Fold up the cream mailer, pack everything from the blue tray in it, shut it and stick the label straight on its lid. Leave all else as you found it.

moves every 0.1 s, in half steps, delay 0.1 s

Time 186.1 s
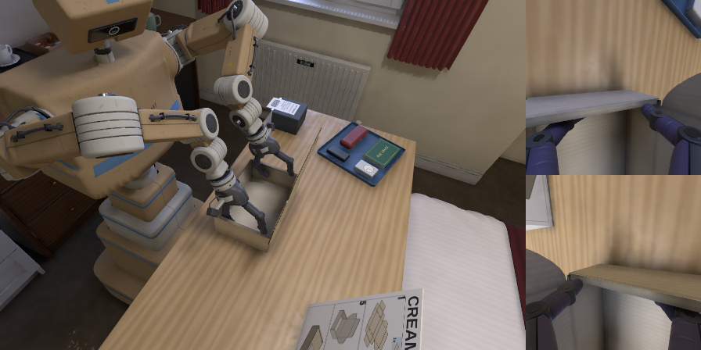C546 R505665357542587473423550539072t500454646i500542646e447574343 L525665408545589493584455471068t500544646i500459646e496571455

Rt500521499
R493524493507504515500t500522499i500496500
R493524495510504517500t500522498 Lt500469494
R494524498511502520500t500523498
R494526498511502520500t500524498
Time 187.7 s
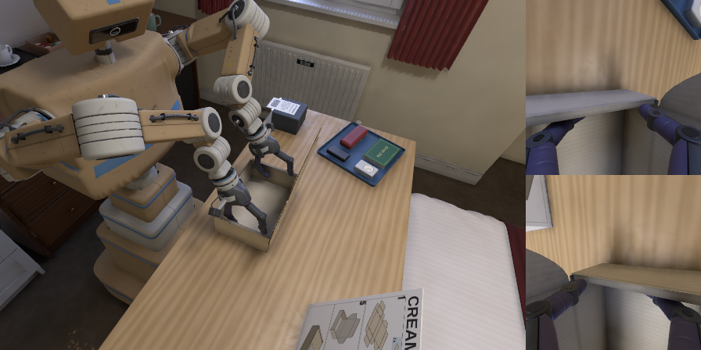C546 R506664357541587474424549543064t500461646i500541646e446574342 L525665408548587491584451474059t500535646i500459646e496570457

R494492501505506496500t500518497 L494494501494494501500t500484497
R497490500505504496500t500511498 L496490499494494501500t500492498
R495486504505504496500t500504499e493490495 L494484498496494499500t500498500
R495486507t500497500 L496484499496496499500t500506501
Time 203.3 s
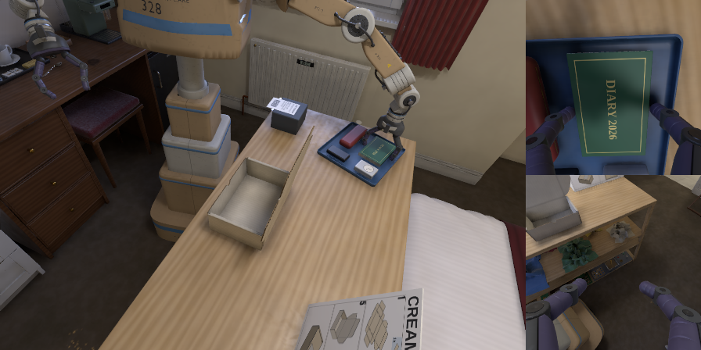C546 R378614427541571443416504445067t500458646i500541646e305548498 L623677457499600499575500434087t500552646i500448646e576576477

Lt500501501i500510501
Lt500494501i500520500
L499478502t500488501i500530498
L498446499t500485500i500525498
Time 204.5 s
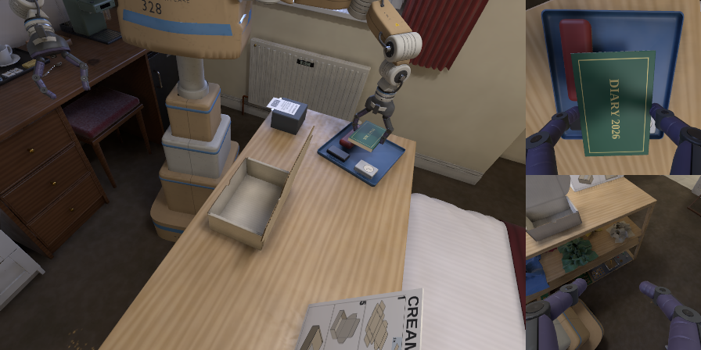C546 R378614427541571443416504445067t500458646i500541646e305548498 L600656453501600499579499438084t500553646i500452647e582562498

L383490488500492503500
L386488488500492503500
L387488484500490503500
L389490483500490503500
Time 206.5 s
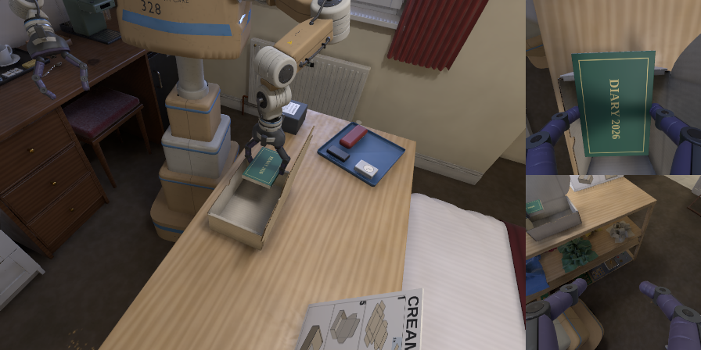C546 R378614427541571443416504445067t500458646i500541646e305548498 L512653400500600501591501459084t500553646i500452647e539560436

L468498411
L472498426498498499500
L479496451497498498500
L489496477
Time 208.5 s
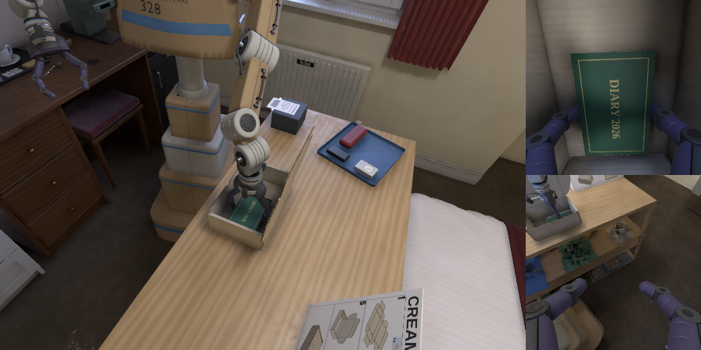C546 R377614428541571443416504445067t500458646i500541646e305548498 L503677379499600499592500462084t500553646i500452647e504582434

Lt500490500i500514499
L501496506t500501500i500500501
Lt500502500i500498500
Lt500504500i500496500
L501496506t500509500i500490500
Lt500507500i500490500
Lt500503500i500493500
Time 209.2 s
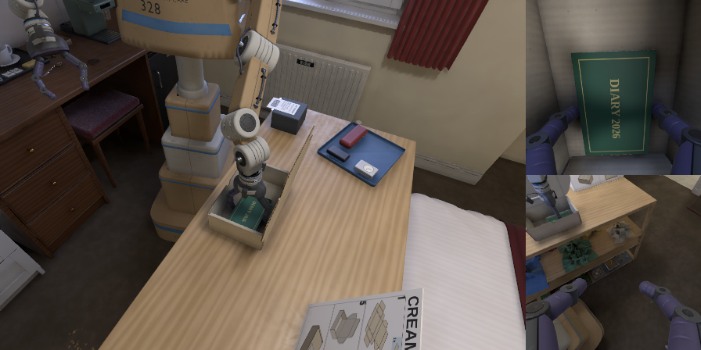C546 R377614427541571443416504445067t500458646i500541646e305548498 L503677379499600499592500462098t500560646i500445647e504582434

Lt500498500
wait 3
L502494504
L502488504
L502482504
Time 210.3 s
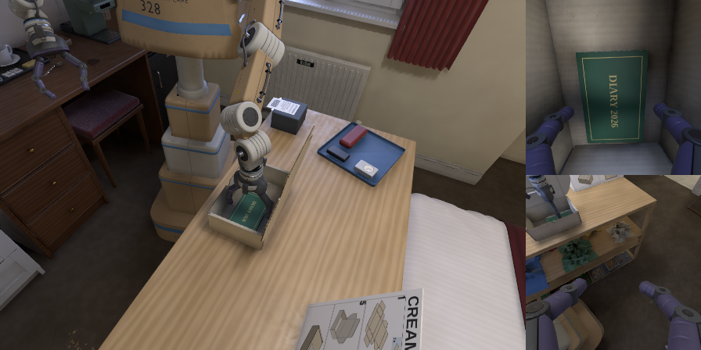C546 R377614427541571443416504445067t500458646i500541646e305548498 L503667379499600498592500462102t500560646i500441647e511570431

L511406523503502500500
L518414547
L533436575503504500500
L543460594502508501500e615456535
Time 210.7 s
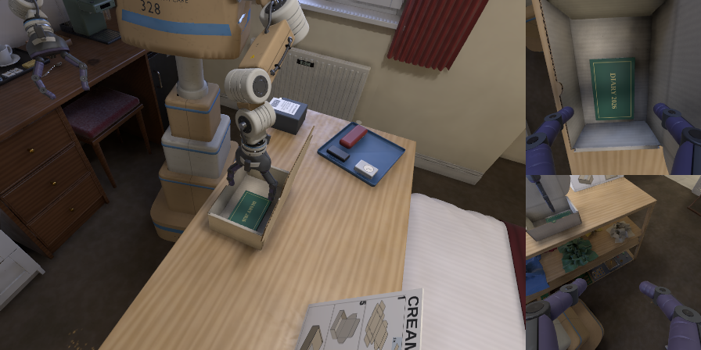C546 R377614427541571443416505445067t500458646i500541646e304548498 L505649384500600498592499461102t500560646i500441647e529555433

L549482608502508501500e606472543
L548490612504508501500
L547494617504508501500
L546494616503508500500
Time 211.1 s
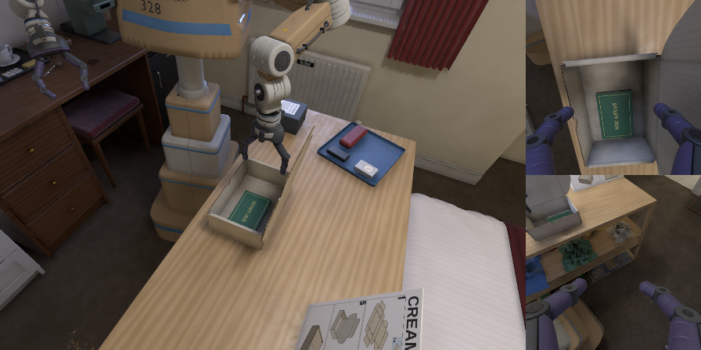C546 R378614428541571443416504445067t500458646i500541646e305548498 L515645406500600498589499455102t500560646i500441647e551551443

L547498614502508501500
L548502612504508501500
L553504609504508501500
L560504599503508500500
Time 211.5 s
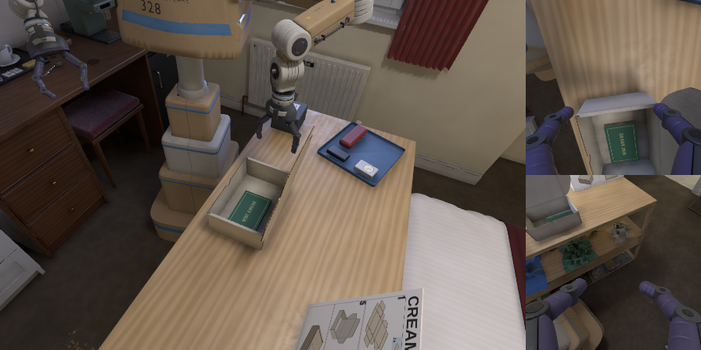C546 R378614428541571443416504445067t500458646i500541646e305548498 L524645428499600498586500450102t500560646i500441647e567553458

L572502592503508500500
L579500583503506500500
L587502574503506500500
L594506564500508500500
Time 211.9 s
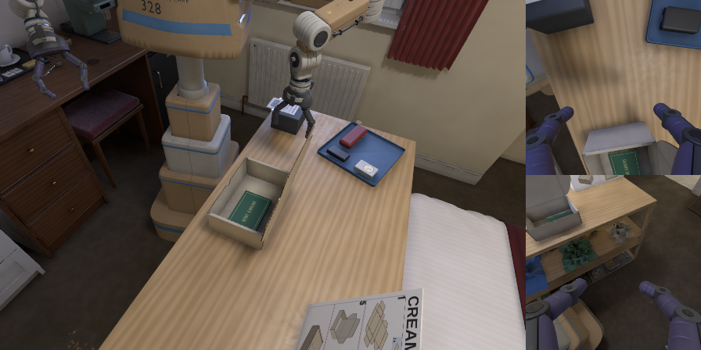C546 R378614427541571443416504445067t500458646i500541646e305548498 L539646446499600499584500445102t500560646i500441647e579560481

L601510554500508500500e524528615
L603512548501506498500e512506597
L607514546502506497500e505486579
Re500500500 L611514544500506497500e500474569
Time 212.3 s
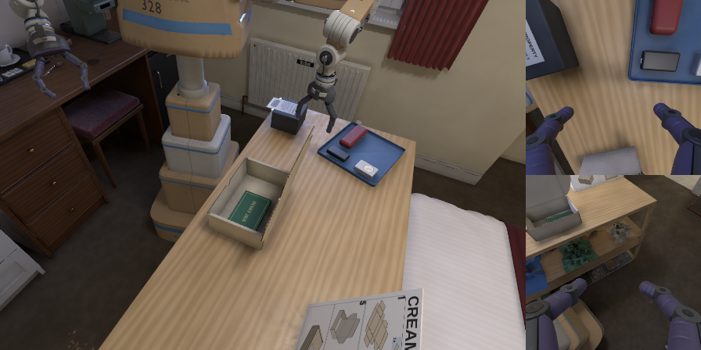C546 R378614428541571443416504445067t500458646i500541646e305548498 L561649457498600499581501441102t500560646i500441647e582563504

L608512542500508497500e496466551
L604510540500508497500e497462535
L601510537500506497500e497472522
L603516541498506499500
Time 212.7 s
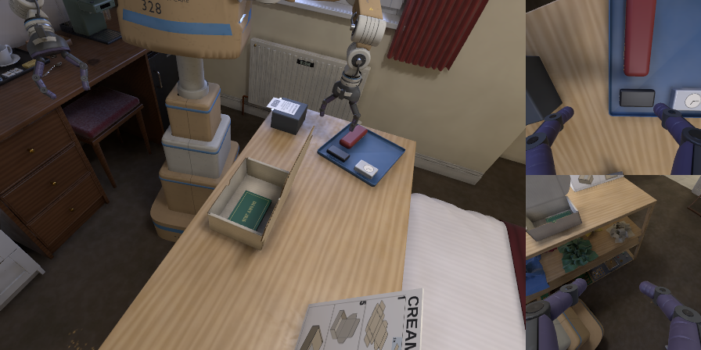C546 R378614427541571443416504445067t500458646i500541646e305548498 L583652465498600500578501437102t500560646i500441647e582556512

L592516540498506499500
L573510535500506497500
L549506525500504497500
L521502512
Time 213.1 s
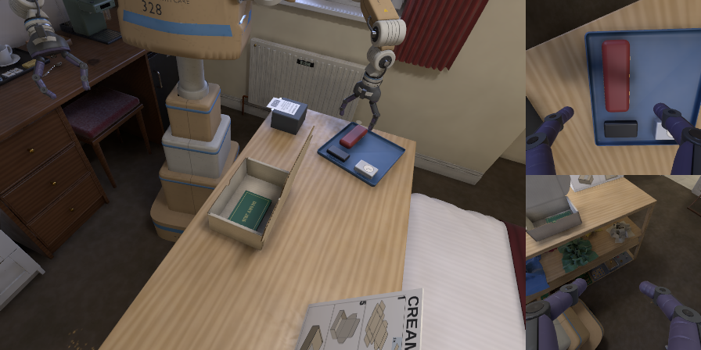C546 R378614428541571443416504445067t500458646i500541646e305548498 L601655473498600500575501434102t500560646i500441647e582555513

hold
hold
L499524504t500488500i500510500
L501550508
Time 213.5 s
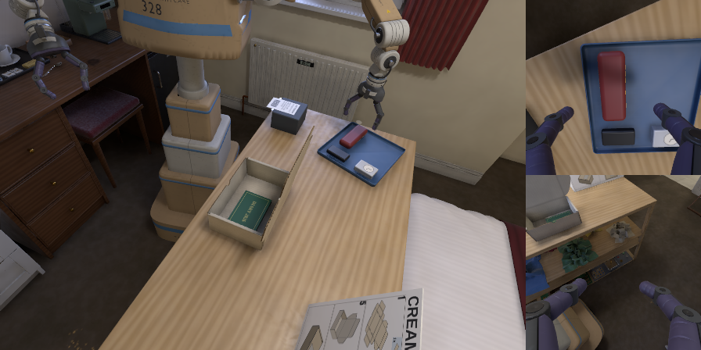C546 R378614427541571443416504445067t500458646i500541646e305549498 L602656474499600499575500433102t500560646i500441647e582556512

L504562508i500510500
L507560507500500497500t500495500i500510500
L505554506t500497500i500504500
L503544507t500496500i500504500
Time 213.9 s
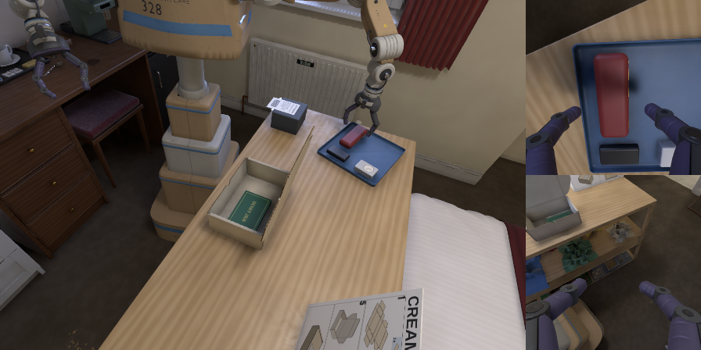C546 R378614427541571443416504445067t500458646i500541646e305549498 L604669475499600500575501434077t500547646i500454647e582560506

L502534504t500505500
L500526503t500499500i500509499
L499512502i500503500
Lt500495500
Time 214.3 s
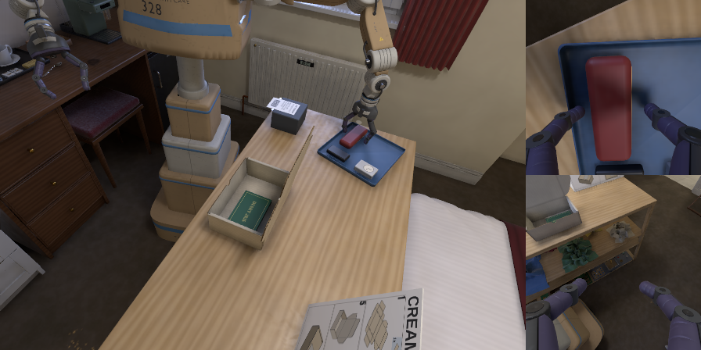C546 R378614427541571443416504445067t500458646i500541646e305549498 L604676475500600500575500434072t500547646i500459647e582562502

L499498502t500498500i500502500
Lt500498500i500499500
hold
hold
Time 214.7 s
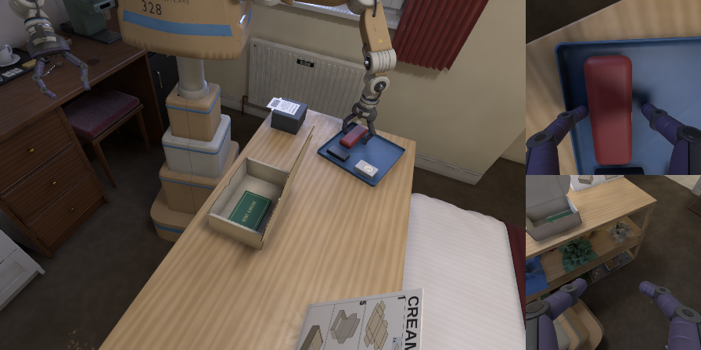C546 R378614427541571443416504445067t500458646i500541646e305549498 L604677475500600500575500434068t500543646i500458647e582562502

hold
hold
L500496503
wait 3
L495492504t500488500i500512500
L493490507
L494490505t500488500i500512500
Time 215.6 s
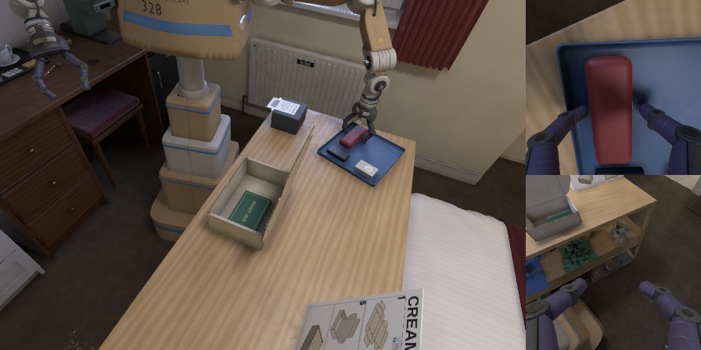C546 R378614427541571443416504445067t500458646i500541646e305549498 L604676476500600500575500434052t500535646i500466647e582561503

Lt500498499i500503499
Lt500493498i500511497
L499492502t500486496i500521494
L498462503t500482495i500525492
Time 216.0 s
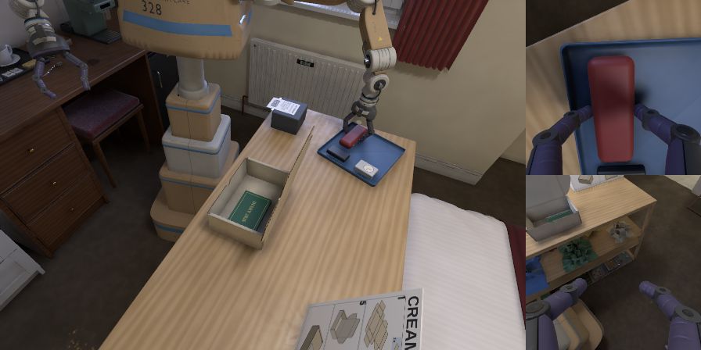C546 R378614427541571443416504445067t500458646i500541646e305549498 L603675476500600500575500433047t500532646i500469646e582561504

L493430503i500524493
L481412496500498500500t500482496i500525493
L466416486500496500500e496478541
L438438471500494500500t500483496
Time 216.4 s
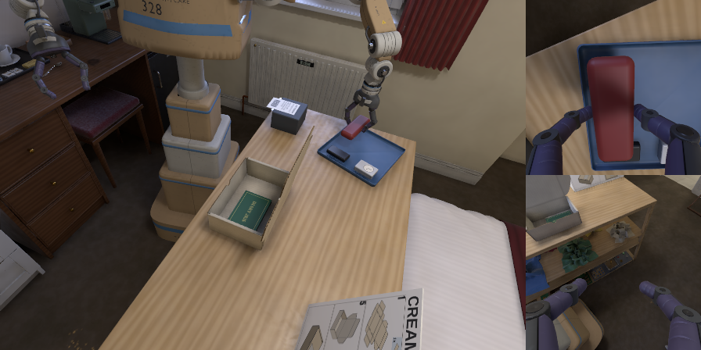C546 R378614428541571443416504445067t500458646i500541646e305548498 L600660475501600499576499435046t500531646i500469646e582555513

L413460460499492502500
L400480458500492503500
L394484457500490503500
L397486459500490500500
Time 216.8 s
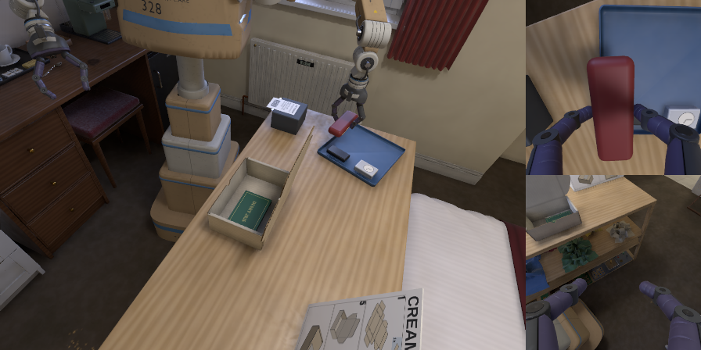C546 R378614427541571443416504445067t500458646i500541646e305548498 L581655466500600499580499439046t500531646i500469646e582556511

L400486458500490500500
L397488459499490502500
L398490460500490503500
L400490458500492503500
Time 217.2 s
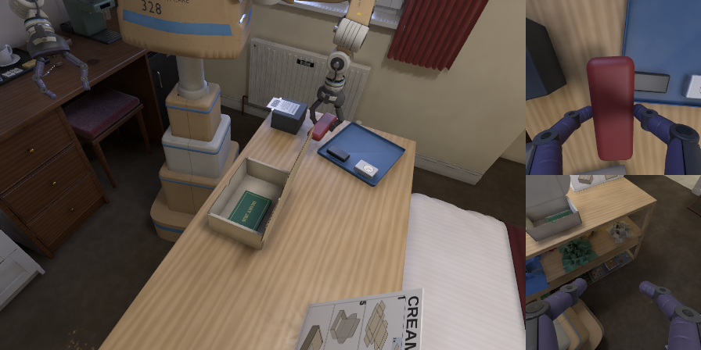C546 R378614427541571443416504445067t500458646i500541646e305548498 L560653457501600499584499445046t500531646i500469646e582558498

L400488454502492501500
L403486453500490500500
L405486450499490502500
L411490439499490502500e457510391
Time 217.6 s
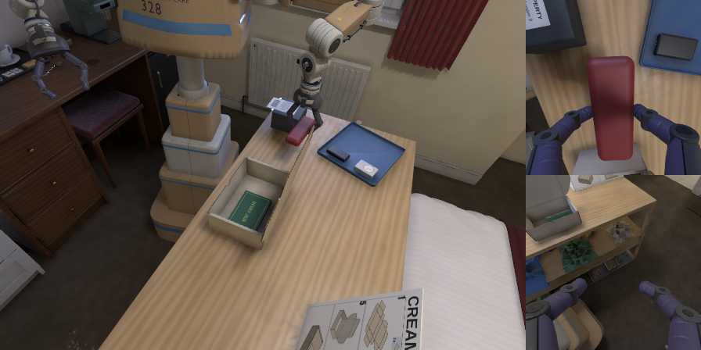C546 R378614427541571443416504445067t500458646i500541646e305548498 L540651446500600499587499451046t500531646i500469646e578563478

L418496429502492501500e443500386
L430496416500494500500e436486393
L437500409500494500500e432478405
L449500405497494500500e433474418
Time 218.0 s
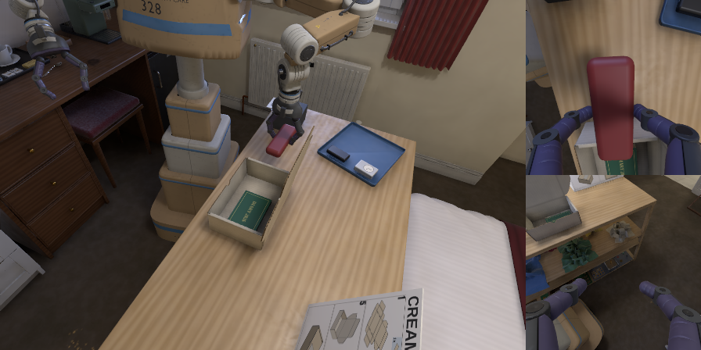C546 R378614427541571443416504445067t500458646i500541646e305548498 L525651429500600500589500455046t500531646i500469646e565561456

L461500406497496500500e435482432
L462496405497496500500e431486439
L461496403e420486441
L457498398500496500500e407492437
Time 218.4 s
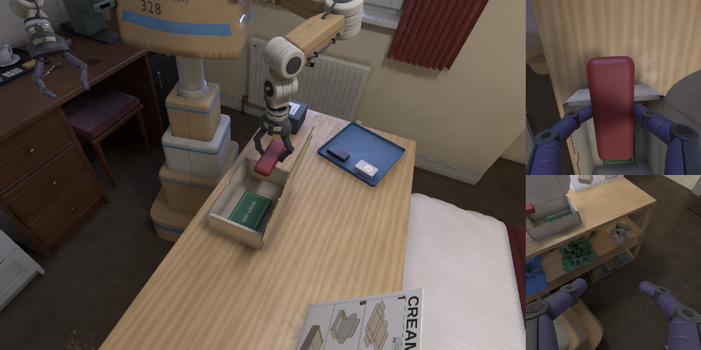C546 R378614428541571443416504445067t500458646i500541646e305548498 L517651409500600500591500458046t500531646i500469646e551558443

L458500397498496499500e397504444
L458500400497496500500e393512451
L461498406497496500500e381514460
L468498424
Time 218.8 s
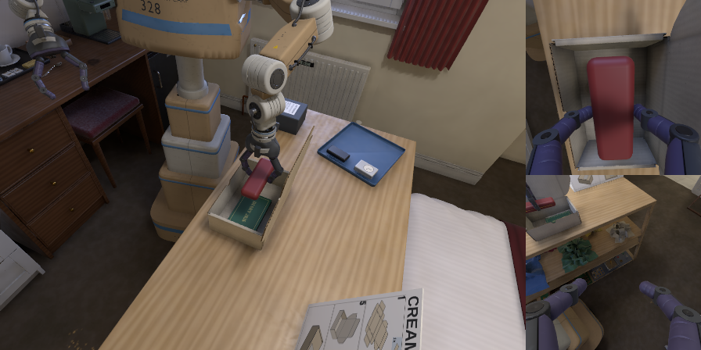C546 R378614427541571443416504445067t500458646i500541646e305548498 L508651388500600500592500461046t500531646i500469646e529559432

L476498441498498499500
L485498465
hold
L502498504497500500500
